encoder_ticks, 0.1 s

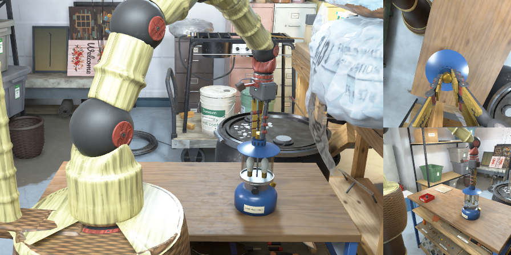R joints 32 30 26 71 0 52 32, 613 -361 283, 0 0 -100, 90 44 0, 23. Torso joints 415. Camera -780 -264 810, 93 9 -35, 10 -100 1
2410,2392,2340,2857,2049,2644,2412,23,415

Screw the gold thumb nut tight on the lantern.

2409,2393,2339,2856,2046,2648,2737,16,415
